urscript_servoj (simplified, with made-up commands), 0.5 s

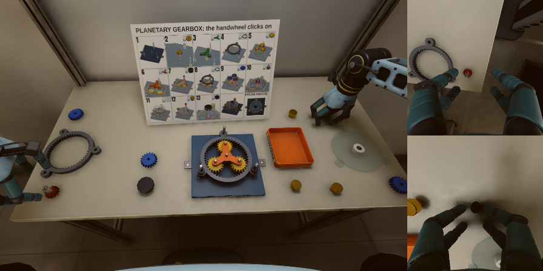R joints 87 54 -106 64 -84 72 -81, 546 -422 15, 0 0 -100, 1 -100 0, 29, tips 18 -23 131, 19 23 131, -19 22 131, -19 -22 131. L joints 106 107 -101 139 -90 96 -137, 291 367 134, 0 0 -100, -99 -17 0, 57, tips 18 36 131, 19 -37 131, -19 -36 131, -19 36 131. Torso joints 703. Base. Head -1 56. Camera 123 -1 542, 56 -1 -83, -2 -100 0
right: servoj([1.5101, 0.9441, -1.8415, 1.1192, -1.4607, 1.2625, -1.4222])
right: rq_move(188)
right: set_thumb([0.018, -0.023, 0.131])
right: set_index([0.019, 0.023, 0.131])
right: set_middle([-0.019, 0.022, 0.131])
right: set_ring([-0.019, -0.022, 0.131])
left: servoj([1.8554, 1.8674, -1.7679, 2.4338, -1.5666, 1.6819, -2.3983])
left: rq_move(125)
left: set_thumb([0.018, 0.036, 0.131])
left: set_index([0.019, -0.037, 0.131])
left: set_middle([-0.019, -0.036, 0.131])
left: set_ring([-0.019, 0.036, 0.131])
set_torso([0.703])
set_base([0.000, 0.000, 0.0000])
set_head([-0.0223, 0.9697])

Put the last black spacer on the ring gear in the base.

right: servoj([1.5027, 0.9402, -1.8416, 1.1102, -1.4575, 1.2566, -1.4279])
right: rq_move(218)
right: set_thumb([0.018, -0.015, 0.131])
right: set_index([0.019, 0.016, 0.131])
right: set_middle([-0.019, 0.016, 0.131])
right: set_ring([-0.019, -0.015, 0.131])
left: servoj([1.8560, 1.8631, -1.7675, 2.4324, -1.5653, 1.6827, -2.3955])
left: rq_move(126)
left: set_index([0.019, -0.036, 0.131])
left: set_middle([-0.019, -0.035, 0.132])
left: set_ring([-0.019, 0.035, 0.132])
set_base([0.000, 0.000, -0.0004])
